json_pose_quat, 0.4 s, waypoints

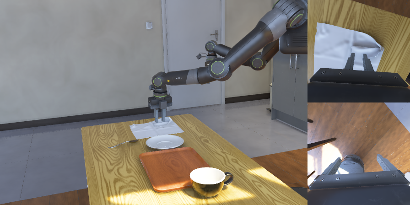R 596 -200 885, 0 0 -100, 0 -100 0, 110. L 654 357 784, 12 -9 -99, -59 -81 0, 24. Camera -158 1711 1271, 51 -82 -24, -86 -52 -6
{"right": {"position": [0.596, -0.200, 0.885], "rotation": [0.001, 1.000, -0.001, -0.002], "gripper": 0.110}, "left": {"position": [0.654, 0.357, 0.784], "rotation": [0.025, 0.948, -0.309, 0.072], "gripper": 0.024}}

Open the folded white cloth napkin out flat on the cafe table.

{"right": {"position": [0.597, -0.201, 0.884]}, "left": {"position": [0.654, 0.357, 0.766], "rotation": [0.028, 0.950, -0.301, 0.081]}}
